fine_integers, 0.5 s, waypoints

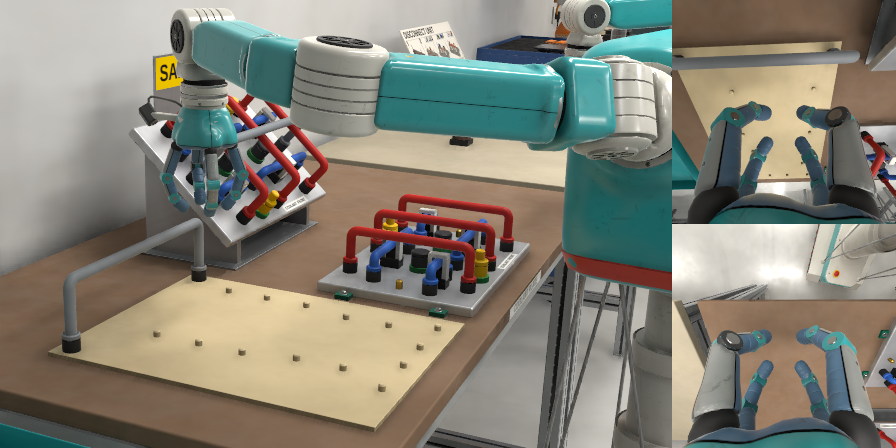R 322 -382 153, 0 0 -100, 57 82 0, 41, tips 0 -27 123, 27 0 124, 0 27 123, -27 0 123. L 523 412 147, 0 0 -100, 80 -60 0, 41, tips 0 27 123, 27 0 123, 0 -27 123, -28 0 124. Base. Camera -304 1355 477, 53 -80 -27, -83 -56 3
32216,-38201,15342,-9395,-29943,43,4139,0,-2731,12320,2730,0,12358,0,2748,12330,-2720,0,12349,52271,41183,14660,28061,14041,8,4144,0,2740,12321,2729,0,12301,0,-2744,12306,-2761,0,12351,0,0,0

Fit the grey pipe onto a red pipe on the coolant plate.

32882,-38137,15329,-9126,-30048,29,4142,0,-2696,12318,2741,0,12354,0,2760,12325,-2645,0,12339,49586,43885,14627,27635,14868,8,4116,0,2749,12320,2728,0,12296,0,-2709,12298,-2700,0,12342,-116,267,-460
